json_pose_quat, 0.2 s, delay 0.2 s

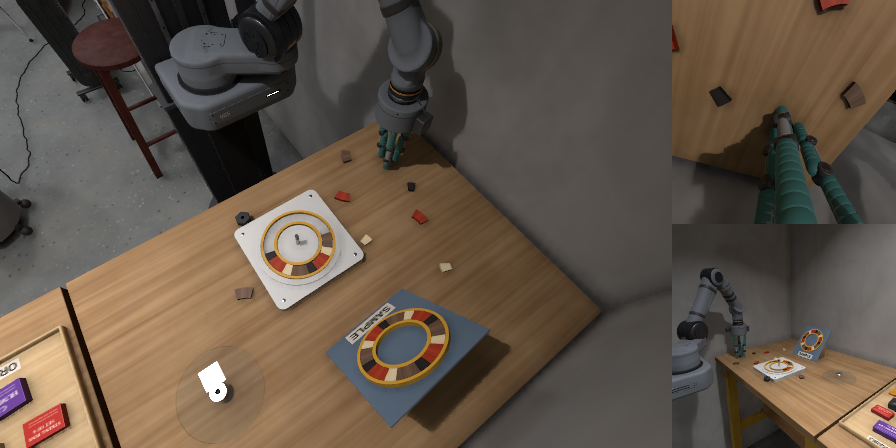R 431 264 17, 0 0 -100, -36 -93 0, 27. Base. Camera 785 -159 681, -37 28 -89, 57 82 2
{"arm": {"position": [0.431, 0.264, 0.017], "rotation": [0.001, -0.983, 0.182, 0.000], "gripper": 0.027}, "base": [0.000, 0.000, 0.000]}

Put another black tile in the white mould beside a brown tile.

{"arm": {"gripper": 0.022}}
